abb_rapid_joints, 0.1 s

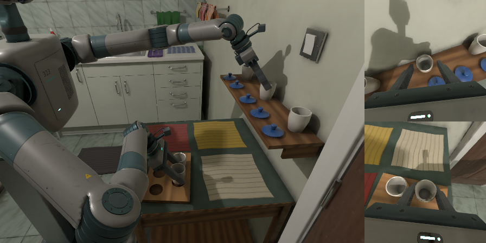R joints 67 39 -98 130 -154 90 -81, 555 -159 821, 58 -3 -81, -5 -100 0, 60. L joints 96 8 -81 52 68 -69 34, 916 26 1122, 60 -13 -79, -21 -98 0, 80. Torso joints 705. Base. Camera 525 -715 1437, 6 84 -54, 100 -8 -2
T_ROB_R: MoveAbsJ [67.2,39.2,-98.4,130.4,-154.0,89.6,-81.3], vmax, fine, tool0;
T_ROB_R: g_MoveTo 59.5;
T_ROB_L: MoveAbsJ [95.6,8.0,-81.3,52.0,67.9,-68.8,34.2], vmax, fine, tool0;
T_ROB_L: g_MoveTo 79.8;
Set_torso [705.3];
Set_base [0.0,0.0,0.0];

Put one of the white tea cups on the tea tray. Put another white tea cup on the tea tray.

T_ROB_R: MoveAbsJ [66.3,39.1,-98.9,129.5,-155.3,88.9,-81.2], vmax, fine, tool0;
T_ROB_R: g_MoveTo 55.6;
T_ROB_L: MoveAbsJ [93.8,4.3,-81.1,43.6,67.5,-65.5,30.3], vmax, fine, tool0;
